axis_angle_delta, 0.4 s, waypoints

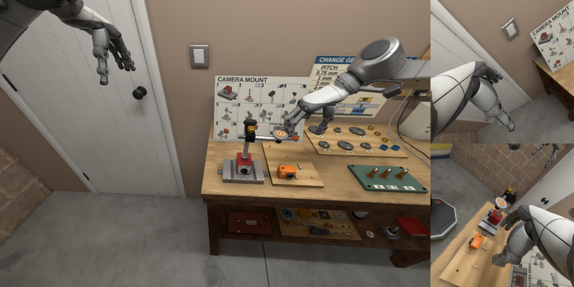R 570 -257 188, 0 0 -100, 1 100 0, 73, tips 11 7 134, 25 97 135, 7 95 135, -11 43 71. L 586 291 354, 0 0 -100, -100 0 0, 104, tips 9 10 133, 25 -112 135, 7 -113 135, -11 -113 131. Base. Camera 141 4 486, 77 4 -64, 5 -100 0

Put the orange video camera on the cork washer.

right position: -3.2 2.3 -10.7; rotation: 0.03 -0.25 0.97 1.0; gripper: 6.9; thumb: 0.0 0.2 0.0; index: 0.0 -0.3 0.1; middle: 0.0 -0.1 0.0; ring: 0.0 0.0 0.0
left position: 0.0 0.0 0.0; rotation: -0.98 0.20 0.07 0.1
